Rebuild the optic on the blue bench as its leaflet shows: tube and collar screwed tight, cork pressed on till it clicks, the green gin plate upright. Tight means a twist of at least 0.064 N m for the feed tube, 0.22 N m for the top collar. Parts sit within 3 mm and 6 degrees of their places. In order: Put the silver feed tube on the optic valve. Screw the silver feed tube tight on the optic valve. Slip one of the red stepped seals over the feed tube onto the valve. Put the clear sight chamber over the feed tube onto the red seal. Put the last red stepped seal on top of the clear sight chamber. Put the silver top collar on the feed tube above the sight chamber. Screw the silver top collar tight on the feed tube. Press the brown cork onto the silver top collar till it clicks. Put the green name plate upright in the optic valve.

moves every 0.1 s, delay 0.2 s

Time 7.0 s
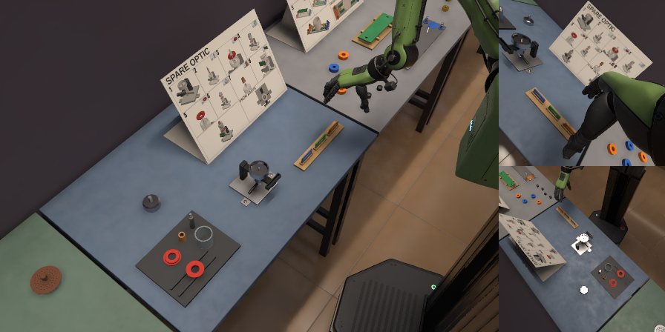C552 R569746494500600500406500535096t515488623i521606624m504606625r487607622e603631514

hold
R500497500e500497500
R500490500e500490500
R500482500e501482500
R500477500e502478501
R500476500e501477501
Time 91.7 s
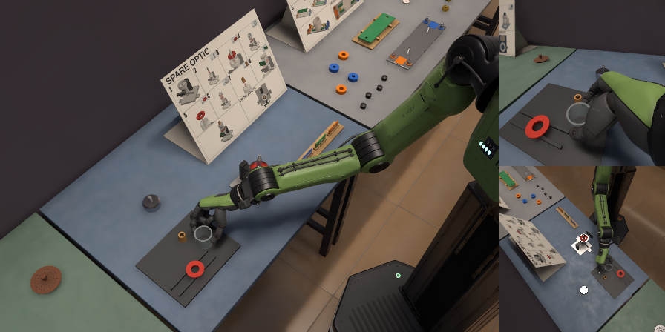C552 R470778406470580449414500551029t515516624i515576625m506544574r490540566e577733440

Rt501507499i501493499m500500498r500500498
Rt501512498i501488498m500500497r500500497
Rt501513498i501487497m500500497r500500497
Rt500514498i501486497m500500497r500500497
Rm500500497r500500497
Rm500500497r500500497
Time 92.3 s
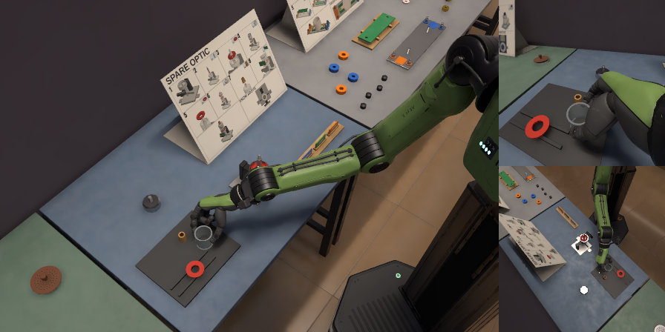C552 R470778406470580449414500551027t515517624i515574625m506544571r490540563e577733440

Rt501514498m500500497r500500497
hold
R500499500m500500497r500501497
R501490500
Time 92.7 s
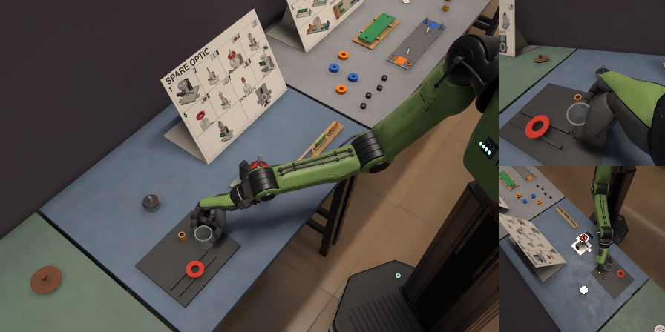C552 R470778406470580449414500551027t515517624i515574625m506544567r490540559e577733440

R502478502500501500500m500500497
R510470512500503500500m500501498r500501499
R520468524500505500500
R527469531500507500500
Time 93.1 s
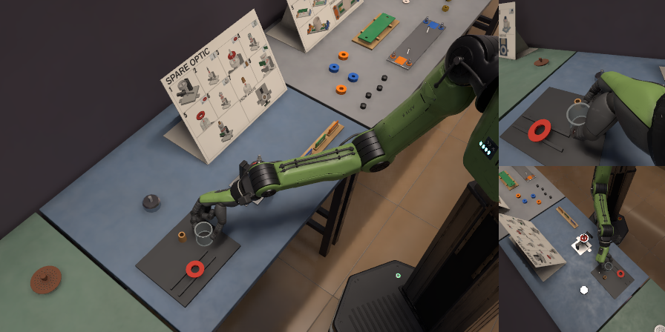C552 R470772407469580449415500552027t515517624i515574625m506544564r490541557e577733441

R529469533500508500500
R529470534500509500500
R529470533500510500500
R530470533500511500500
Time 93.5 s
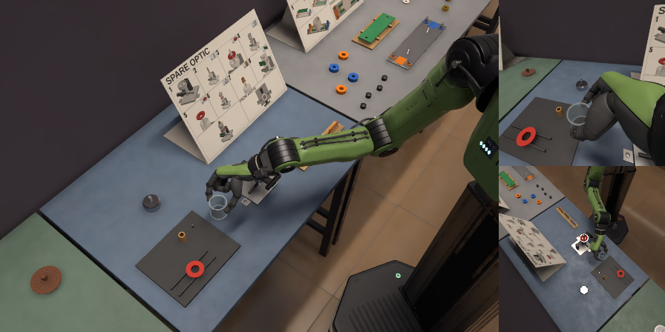C552 R481759421463580453421500561027t515517624i515574625m506545563r490542556e586735454

R530470534500512500500
R529470534500513500500
R529471533500515500500
R529475533500516499500
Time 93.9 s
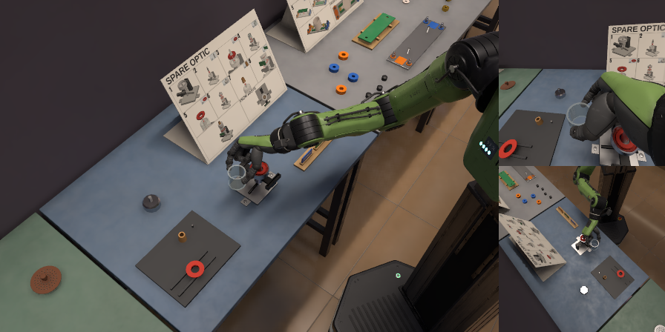C552 R493746435456580459432500573027t515517624i515574625m506545563r490542556e592730472

R528482532500516499500
R521495524501510500500
R512507515
R505508507500500500500
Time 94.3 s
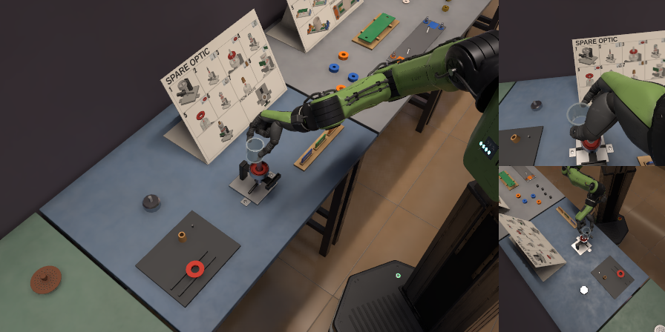C552 R505736449448580469449500586027t515517624i515574625m506545563r490542556e595720489

hold
hold
hold
R499507499500497499500
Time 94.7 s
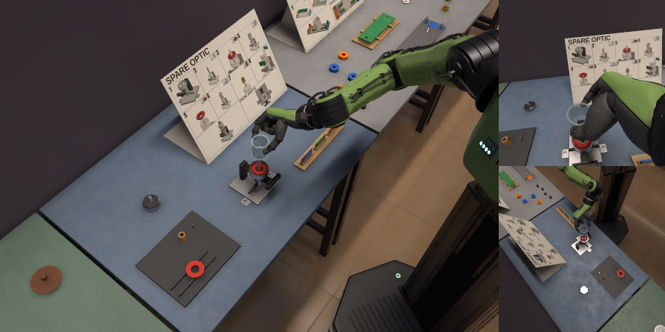C552 R507739452448580470450500586027t515517624i515574625m506545563r490542556e598715495

R498514498500494500500
R499522499500492500500
R499526500500490500500
R500527501500490500500
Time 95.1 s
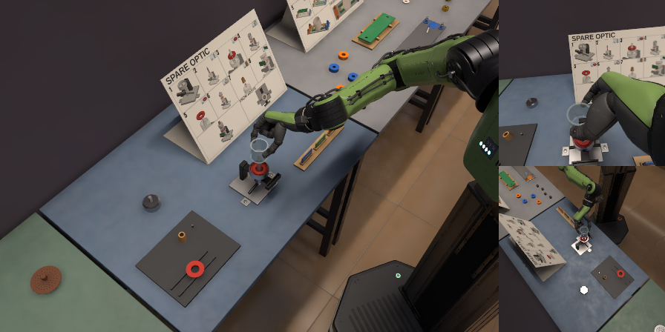C552 R506743451450580467445500583027t515517624i515574625m506545563r490542556e599715495

R500524501500491500500
R500518500500494500500
R500512500500496500500t500514498m500500499r500501499
R500508500
